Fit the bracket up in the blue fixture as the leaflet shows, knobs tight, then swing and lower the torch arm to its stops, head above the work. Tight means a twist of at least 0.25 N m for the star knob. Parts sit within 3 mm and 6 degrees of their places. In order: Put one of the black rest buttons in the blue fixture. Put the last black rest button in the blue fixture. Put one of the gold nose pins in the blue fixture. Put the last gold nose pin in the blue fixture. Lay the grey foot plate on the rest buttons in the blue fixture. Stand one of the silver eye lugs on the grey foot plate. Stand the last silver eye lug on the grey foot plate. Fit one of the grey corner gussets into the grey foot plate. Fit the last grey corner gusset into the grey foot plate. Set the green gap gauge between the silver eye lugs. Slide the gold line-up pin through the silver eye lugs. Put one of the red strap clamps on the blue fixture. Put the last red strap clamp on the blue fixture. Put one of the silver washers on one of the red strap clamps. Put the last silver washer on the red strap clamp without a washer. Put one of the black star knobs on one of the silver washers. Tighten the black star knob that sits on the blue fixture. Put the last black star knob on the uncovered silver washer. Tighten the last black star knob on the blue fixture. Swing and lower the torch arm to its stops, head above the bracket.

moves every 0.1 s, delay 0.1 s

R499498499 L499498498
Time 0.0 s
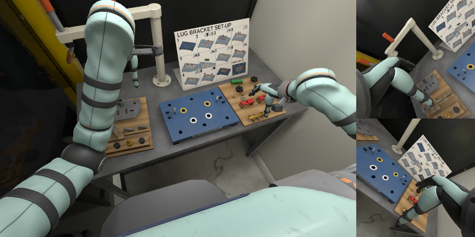C557 R573617340500600500472500596081t513490603i518589604m503589605e626581260 L468585343500600500528500404080t513510603i518411604m503411605e446596281 E484556

E510496
E532488
L499499499 E555479
E562476
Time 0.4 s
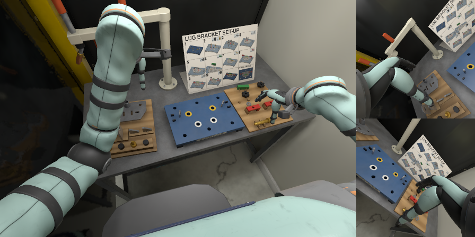C556 R581618334500600500480500598081t513490603i518589604m503589605e627582251 L477585345500600500520500402080t513510603i518411604m503411605e450596284 E488555

E548481
hold
hold
hold
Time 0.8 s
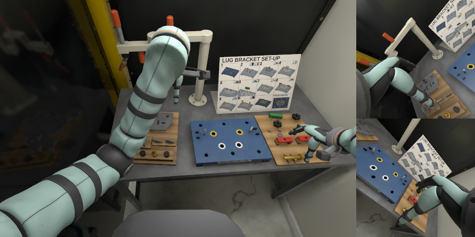C551 R600619316500600500499500600081t513490603i518589604m503589605e629583225 L499587347500600500501500400080t513510603i518411604m503411605e461598293 E500550

hold
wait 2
R494490507500495500500t500501500i500499500m500499500
R489482516500490500500t500506501i500496501m500498500
R485476524500486500500t500502501i500499501
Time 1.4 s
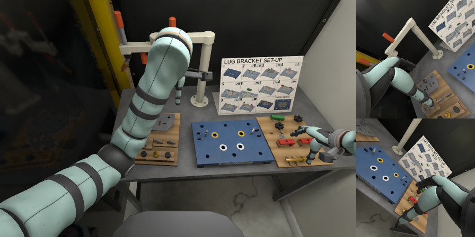C551 R600618316500600500497500600081t513490603i518589604m503589605e630582226 L500587347500600500500500400080t513510603i518411604m503411605e461598293 E500550

R481471530500483500500t500508502i500495501m500498500
R480469531500483500500t500516502i500489502m500495500e502488542
R480468531501482500500t500505500i500496500e498491542
R480467531501482500500t500501499i500502499m500495500e495492543
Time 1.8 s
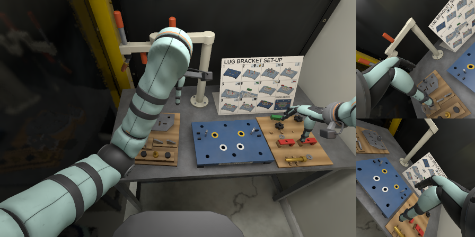C551 R592607329500600499473501596073t513498605i518581607m503587605e632576243 L500587347500600500500500400080t513510603i518411604m503411605e461598293 E500550

R480468530501482501500t500498499i500504498m500495500
R481469530501482501500i500499498m500495500
R482471528501484500500t500502500i500498498m500495500
R485477521500488500500t500504500i500502499m500499500
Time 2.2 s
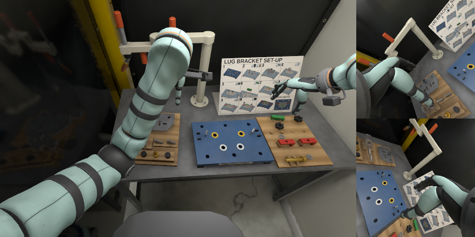C551 R584593343500600500447500585066t513501605i517578607m503580605e629572262 L500587346500600500500500400080t513510603i518411604m503411605e462598293 E500550

R490484513500492500500t500516500i500500501m500495500
R494490507501495500500t500501500i500500499m500498500
R497494502t500505500i500495500m500497500
R498497500t500493499i500499498m500499500
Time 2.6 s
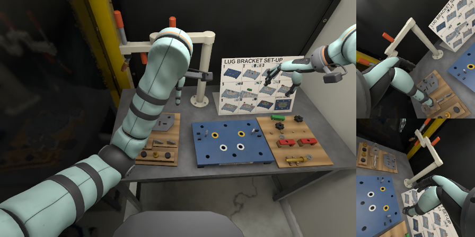C551 R580586350500600499436501577054t513510605i517577607m503576605e625569272 L500587346500600500500500400080t513510603i518411604m503411605e462598292 E500550

Rm499500500
Ri500501499m500501500
hold
Rt500499500
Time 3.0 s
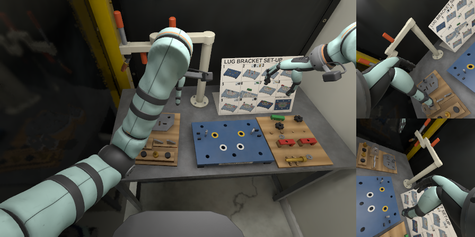C551 R579586350500600500436500577059t513504604i518576605m503575605e624569273 L500587346500600500500500400080t513510603i518411604m503411605e462598292 E500550

hold
R499497498
R498497497
R498497497
hold
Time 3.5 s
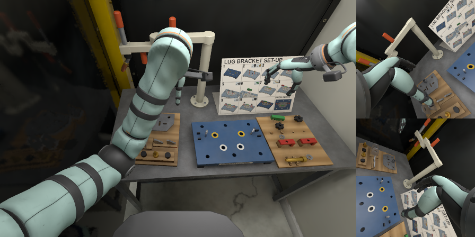C551 R579586350500600500436500577061t513503604i518576605m503576605e624569273 L500587346500600500500500400080t513510603i518411604m503411605e462598292 E500550

R499498499500499500500
hold
B500498500
B500491501
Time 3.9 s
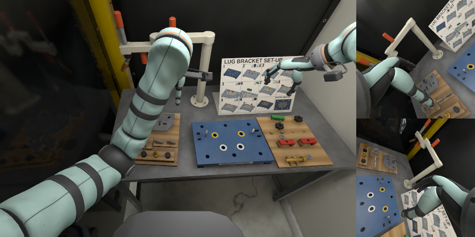C551 R579586350500600500435500576061t513503604i518576605m503576605e624569273 L500587346500600500500500400080t513510603i518411604m503411605e462598292 E500550

B500481502
B501470503
B501460504
B501451506
